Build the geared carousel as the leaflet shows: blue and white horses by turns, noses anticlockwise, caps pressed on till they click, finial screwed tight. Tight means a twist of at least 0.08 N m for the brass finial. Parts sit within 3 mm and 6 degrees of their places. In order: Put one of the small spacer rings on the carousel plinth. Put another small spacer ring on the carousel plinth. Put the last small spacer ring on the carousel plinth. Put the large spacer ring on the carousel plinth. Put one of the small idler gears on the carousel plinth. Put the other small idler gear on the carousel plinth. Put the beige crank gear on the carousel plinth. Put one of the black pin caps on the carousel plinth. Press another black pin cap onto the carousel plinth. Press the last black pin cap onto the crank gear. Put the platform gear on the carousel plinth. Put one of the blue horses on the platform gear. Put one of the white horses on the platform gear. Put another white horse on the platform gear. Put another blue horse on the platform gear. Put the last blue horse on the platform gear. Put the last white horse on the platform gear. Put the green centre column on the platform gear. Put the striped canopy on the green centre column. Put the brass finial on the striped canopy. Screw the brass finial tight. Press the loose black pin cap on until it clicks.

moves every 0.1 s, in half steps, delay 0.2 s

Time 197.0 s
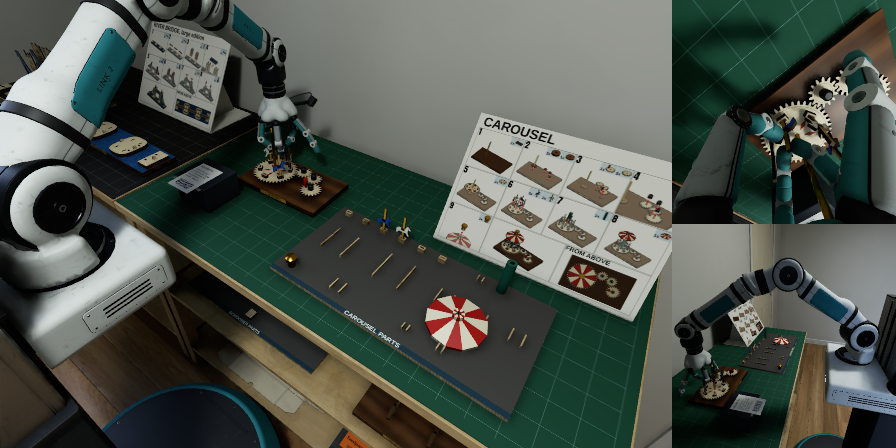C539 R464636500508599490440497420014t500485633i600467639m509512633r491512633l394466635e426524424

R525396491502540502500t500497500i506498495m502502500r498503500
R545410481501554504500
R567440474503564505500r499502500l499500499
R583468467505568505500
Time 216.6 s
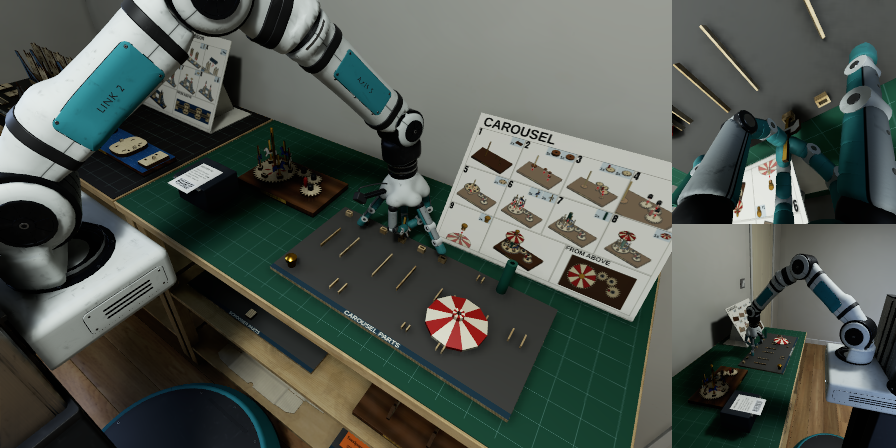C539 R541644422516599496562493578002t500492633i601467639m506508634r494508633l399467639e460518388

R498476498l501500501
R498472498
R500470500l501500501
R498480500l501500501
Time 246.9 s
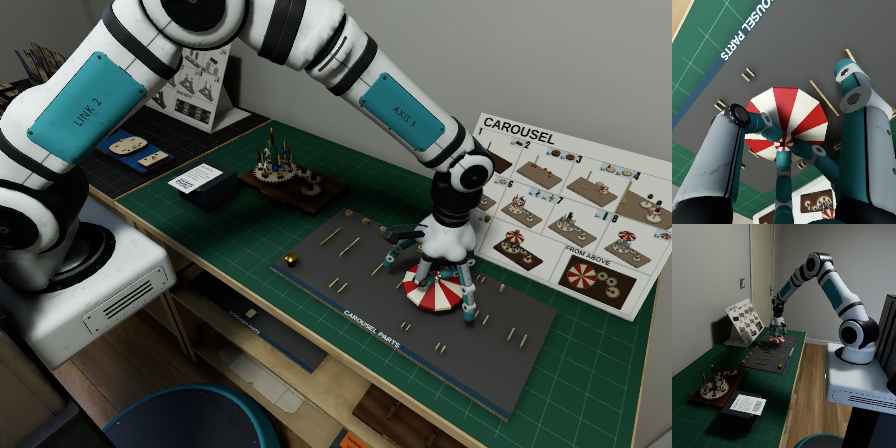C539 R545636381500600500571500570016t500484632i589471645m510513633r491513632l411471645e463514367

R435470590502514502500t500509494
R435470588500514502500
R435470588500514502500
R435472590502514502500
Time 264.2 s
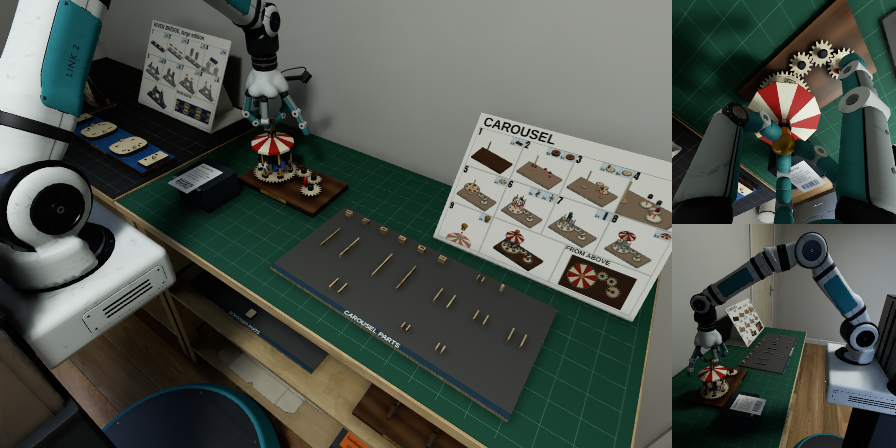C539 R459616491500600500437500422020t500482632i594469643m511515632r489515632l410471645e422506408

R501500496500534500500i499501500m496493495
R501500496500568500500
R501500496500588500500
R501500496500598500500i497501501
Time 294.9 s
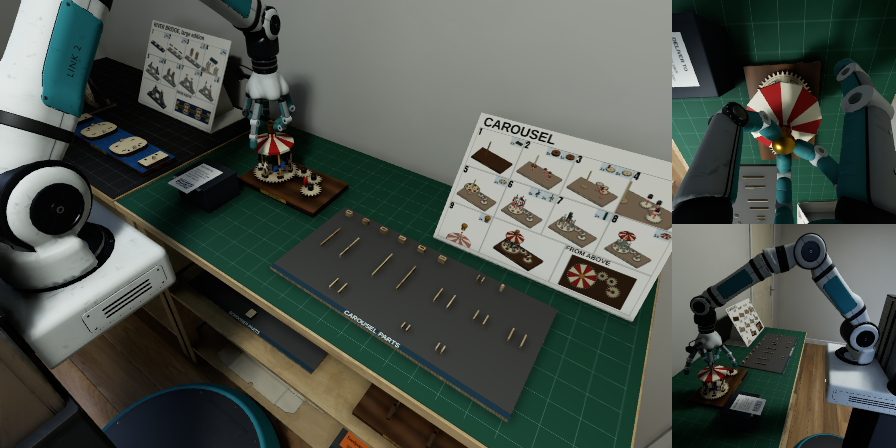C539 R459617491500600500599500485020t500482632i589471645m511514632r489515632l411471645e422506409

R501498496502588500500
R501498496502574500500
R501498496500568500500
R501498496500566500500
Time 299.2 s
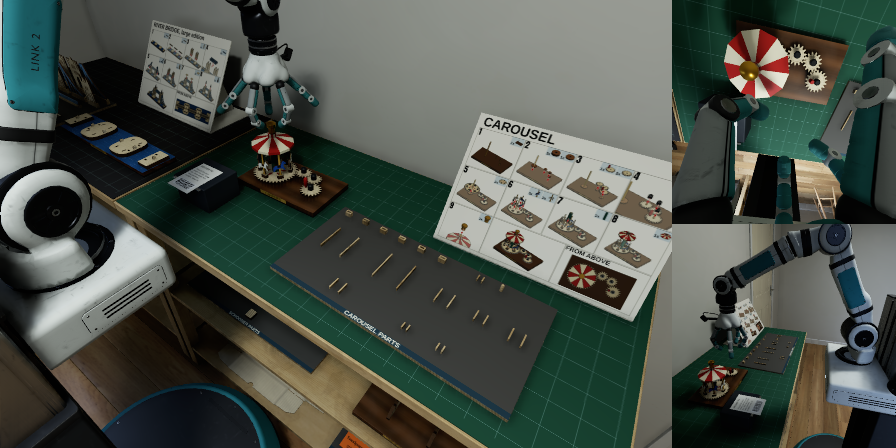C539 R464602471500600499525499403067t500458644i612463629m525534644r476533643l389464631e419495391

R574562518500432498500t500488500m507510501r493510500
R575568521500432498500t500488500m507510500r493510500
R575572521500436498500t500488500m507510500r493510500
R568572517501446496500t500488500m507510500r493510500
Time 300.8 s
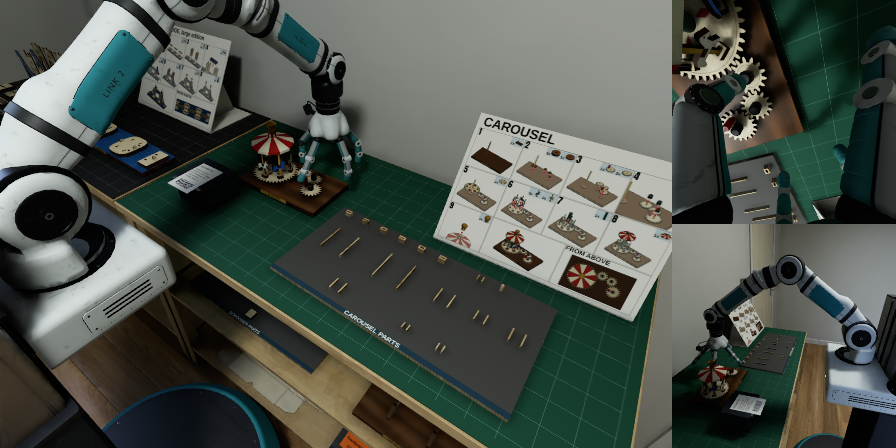C539 R497638481503600499594497466138t500422647i612463629m545562647r455562647l389464631e442521413

R498510498498500498500
R498508498499500496500
R500508498499500494500
R501512496498500491500
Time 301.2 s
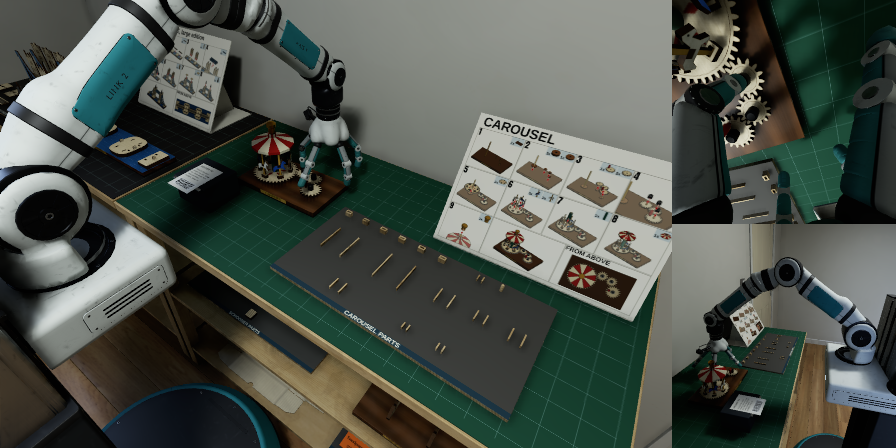C539 R497641481504600499594496466139t500422647i612463629m545562647r455562647l389464631e443523414

R500516498496500489500
R498520498494500489500
Rt500503501
Rt500505502
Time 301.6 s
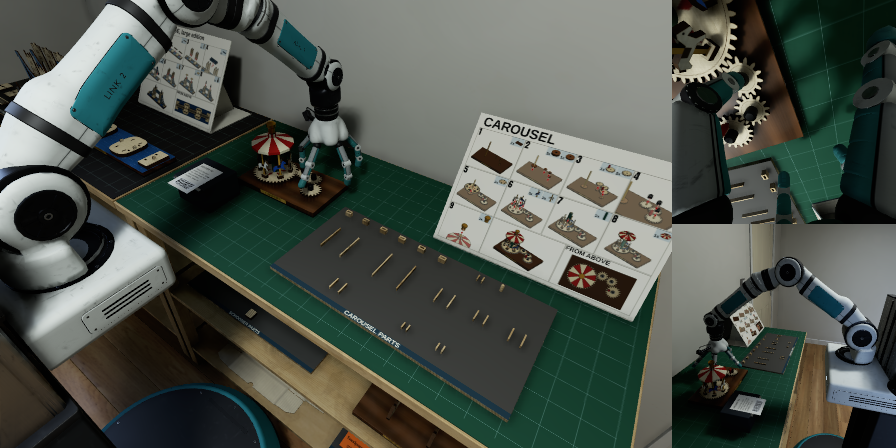C539 R497641481506600499594494467140t500420646i612463629m545562647r455562647l389464631e442523414

Rt500505502
R501516494496502491500t500506502
Rt500507502
hold
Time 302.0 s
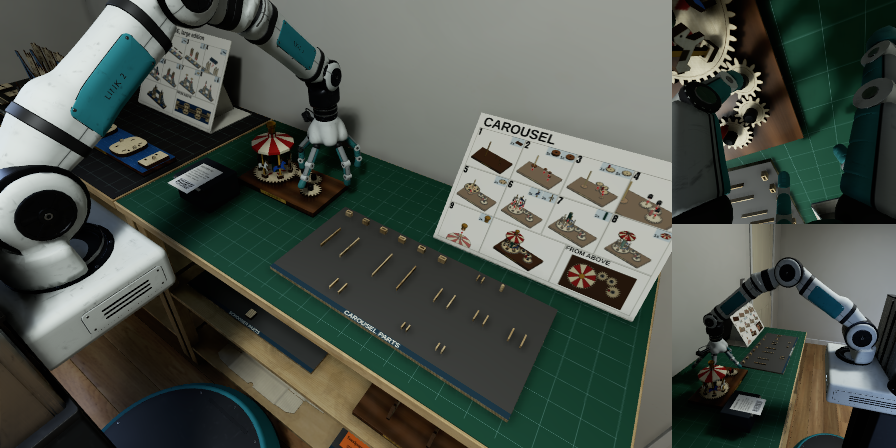C539 R497642482507600498594493467141t500419646i612463629m545563647r455562647l389464631e442523415

Rt500508503
R501518494t500509503
R501520494
R501522494t500509503
R503524495t500510503
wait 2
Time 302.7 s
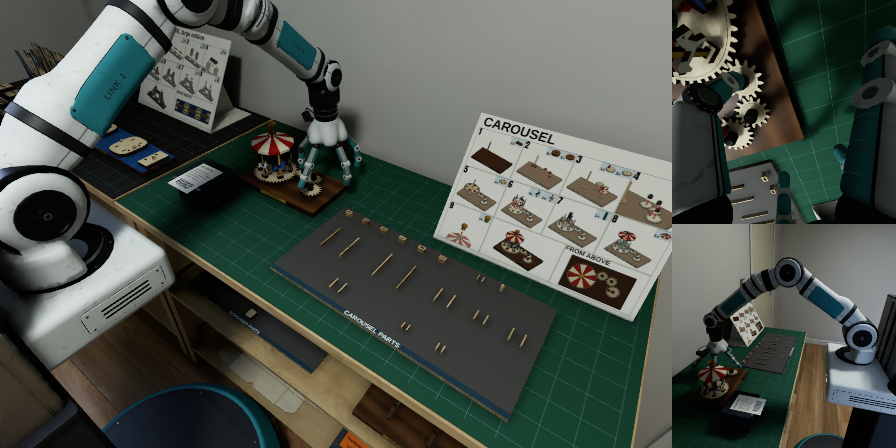C539 R497642482506600499594494467140t500420646i612463629m545563647r455562647l389464631e442523415

R501516494496502491500t500511502
R501508494497502495500t500512502
R501502494497502497500
R503496495498500500500
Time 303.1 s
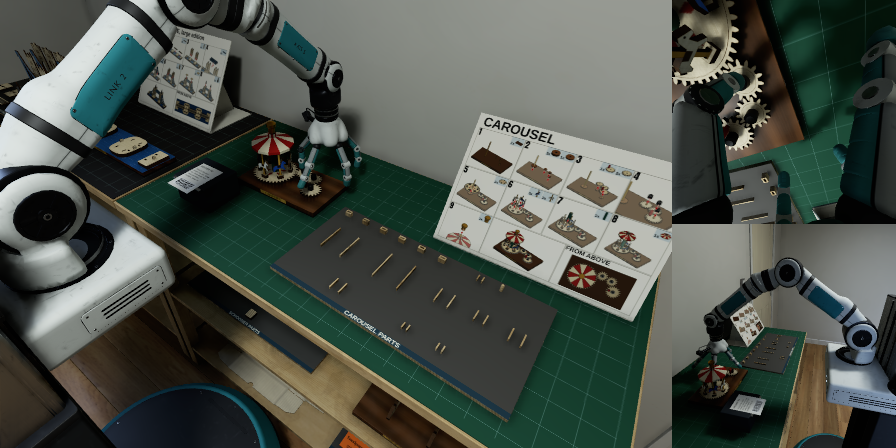C539 R497642482504600500594496467140t500421647i612463629m545563647r455562647l389464631e443523414

R503492495500500500500
R503488495
R499470496t500500499
R499450496t500493499
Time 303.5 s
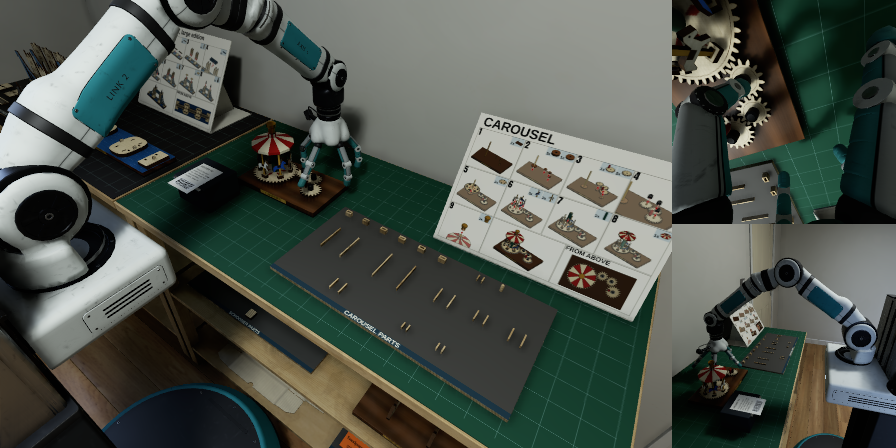C539 R497641482502600500594498467134t500430648i612463629m545563647r455562647l389464631e443523414

R503438488t500492499
R507436477t500494499
R514440448t500497499
R522444417
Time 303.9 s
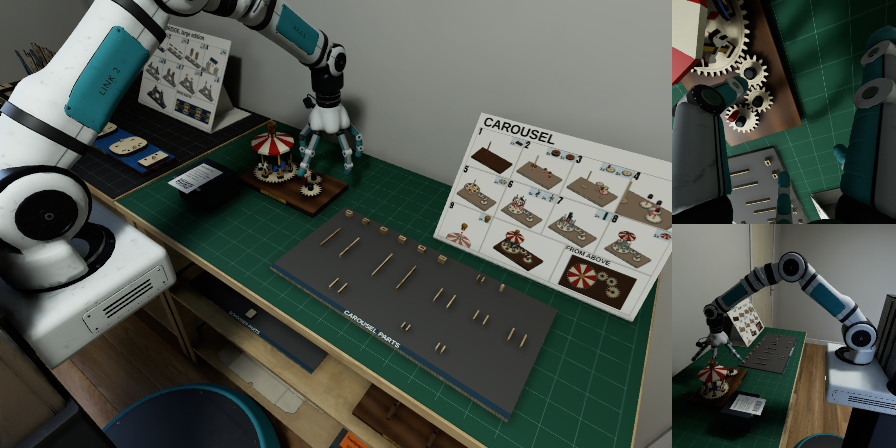C539 R497631480503600500594497467137t500424647i612463629m545563647r455562647l389464631e441518411

R528446400
R532448392
R532450390
R530452392
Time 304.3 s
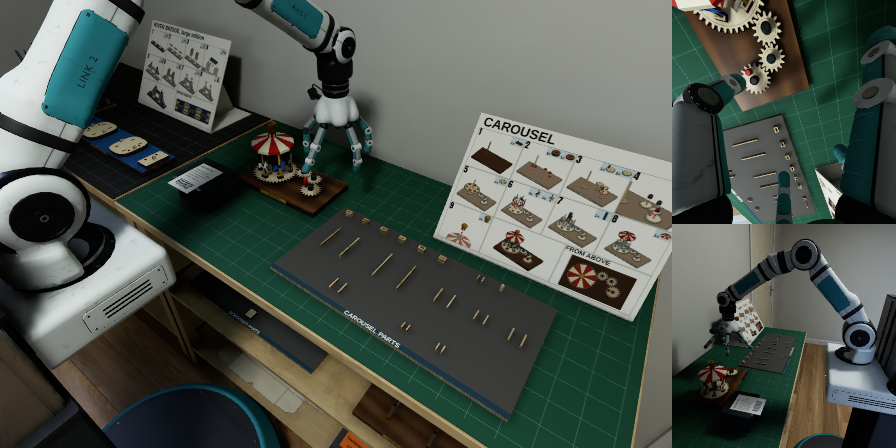C539 R502619463503600500594497467139t500422646i612463629m545562647r455562647l389464631e439508400

R529454398
R527458406
R520468427
R513478452
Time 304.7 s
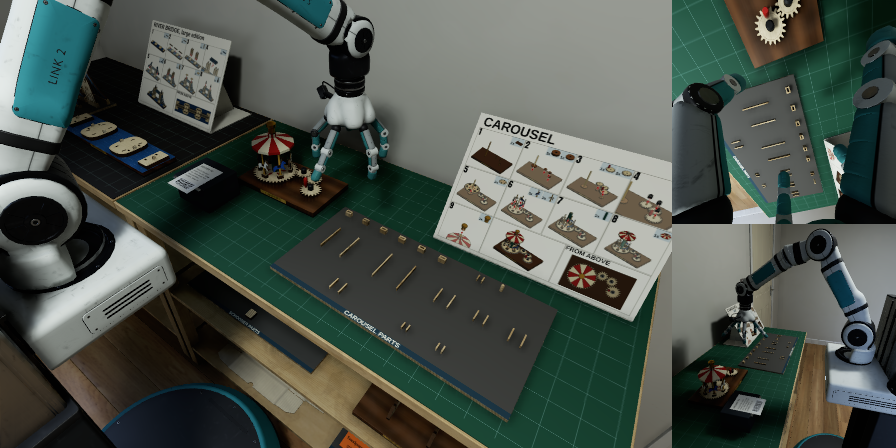C539 R509609440503600500594497467139t500422646i612463629m545562647r455562647l389464631e436499386

R506488475
hold
hold
hold
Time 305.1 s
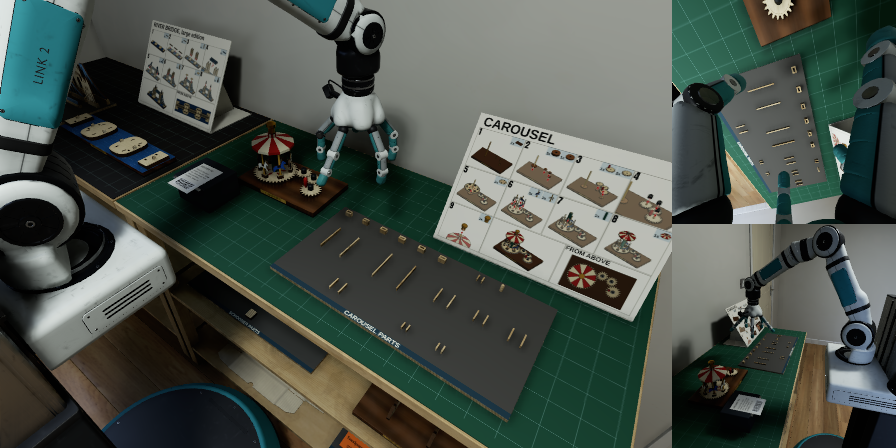C539 R511605431503600500594497467139t500422646i612463629m545562647r455562647l389464631e434496380

hold
hold
R498500500
hold
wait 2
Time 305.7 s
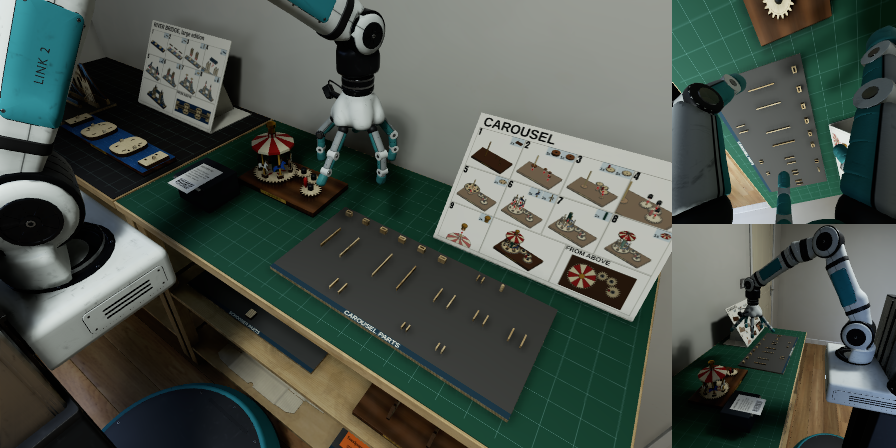C539 R511605431503600499594497467139t500422646i612463629m545562647r455562647l389464631e434496380

hold
hold
hold
hold
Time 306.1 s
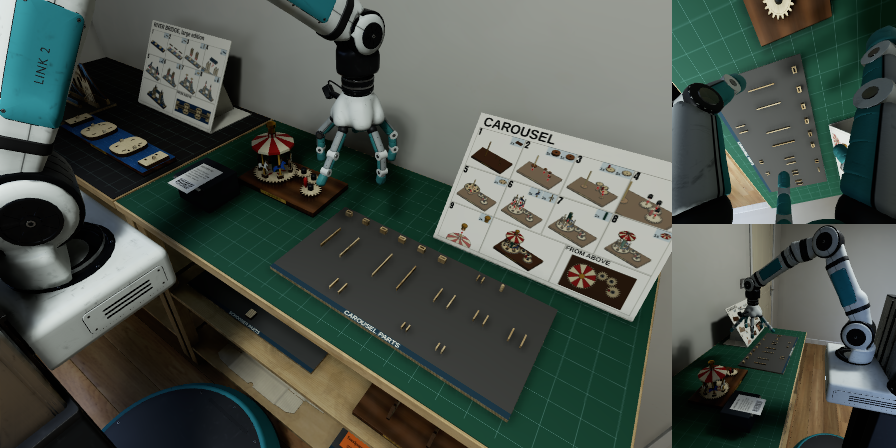C539 R511605431503600499594497467139t500422646i612463629m545562647r455562647l389464631e434497381

hold
hold
hold
hold
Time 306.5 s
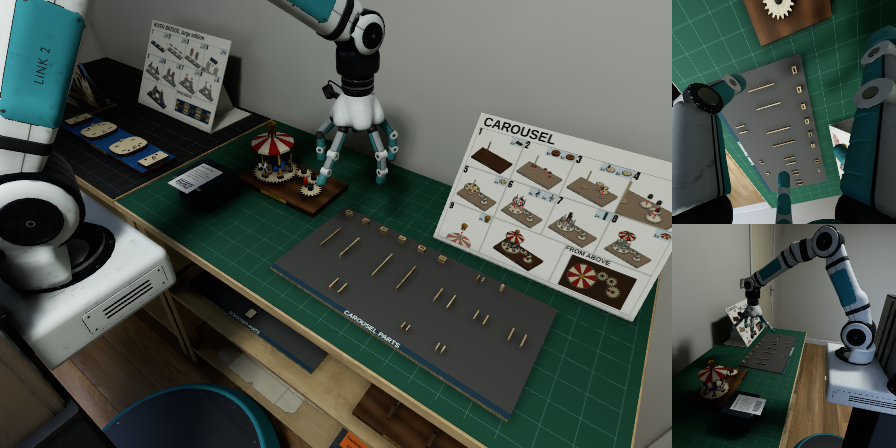C539 R511605431503600499594497467139t500422646i612463629m545562647r455562647l389464631e434497381

done
